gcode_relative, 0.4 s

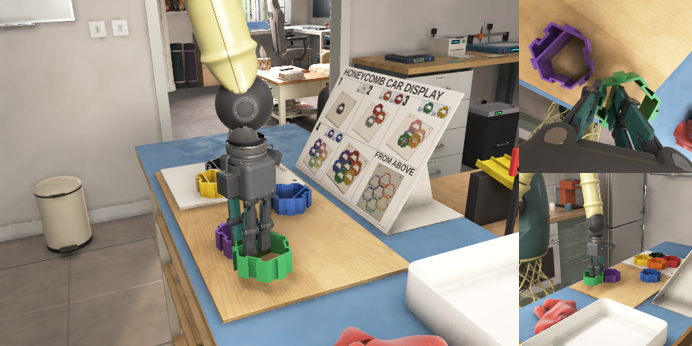R 514 -254 71, -1 0 -100, -26 -97 0, 20. Base. Camera 17 -687 451, 72 59 -37, 62 -78 -4

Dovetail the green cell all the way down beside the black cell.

G91 G1 X30.5 Y64.6 Z38.2 A0.0 B0.1 C11.1 S0.0
